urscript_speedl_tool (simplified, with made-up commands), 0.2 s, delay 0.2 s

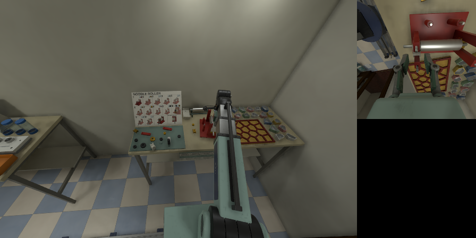R 270 626 617, 0 100 0, 11 0 99, 38. Base. Camera 791, 0 69 72, 100 0 0

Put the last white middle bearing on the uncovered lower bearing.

speedl(in_tool([0.137, -0.030, -0.015, -0.03, 0.00, -0.69]), a=5)
rq_move(145)
set_base([0.000, 0.000, 0.00])
